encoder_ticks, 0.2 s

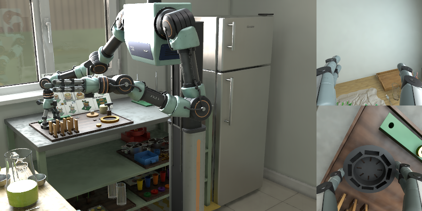R joints 16 43 47 43 -73 103, 413 -618 32, 0 0 -100, -67 -74 0, 112, tips 0 -65 147, 12 64 148, -12 65 147. L joints -14 8 132 -3 -23 91, 549 250 418, 100 -2 8, -1 -98 -18, 126, tips 0 75 145, 12 -74 147, -12 -74 147. Torso joints 897. Base. Camera 767 1406 650, -44 -86 -26, -89 46 -1
2225,2536,2583,2540,1214,3225,112,0,-65,147,12,64,148,-12,65,147,1884,2140,3549,2009,1790,3081,126,0,75,145,12,-74,147,-12,-74,147,897,0,0,2048

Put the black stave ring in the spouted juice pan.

2163,2575,2696,2579,1175,3296,97,0,-43,149,12,47,150,-12,47,150,1883,2142,3551,2007,1791,3085,126,0,75,145,12,-74,147,-12,-74,147,897,0,0,2048
